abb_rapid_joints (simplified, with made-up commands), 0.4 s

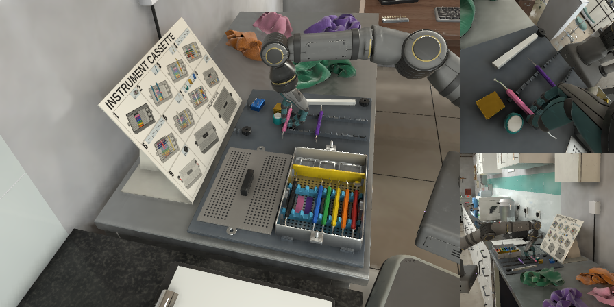R joints 14 59 58 51 -44 103 -171, 560 68 29, 36 11 -93, -88 -28 -38, 5, tips 13 31 104, 18 48 105, 4 48 105. Torso joints 479. Base. Camera 189 779 642, 48 -57 -67, -82 -56 -11
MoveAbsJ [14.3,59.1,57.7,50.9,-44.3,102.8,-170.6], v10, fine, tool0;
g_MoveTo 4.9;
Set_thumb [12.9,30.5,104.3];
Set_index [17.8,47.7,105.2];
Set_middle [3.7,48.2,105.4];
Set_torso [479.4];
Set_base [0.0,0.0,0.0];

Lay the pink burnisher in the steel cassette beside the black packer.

MoveAbsJ [12.5,58.6,57.7,47.3,-43.9,106.1,-171.3], v40, fine, tool0;
g_MoveTo 0.0;
Set_thumb [13.8,40.8,100.9];
Set_index [17.7,41.1,103.2];
Set_middle [3.8,44.8,104.0];
Set_base [0.1,0.0,0.0];
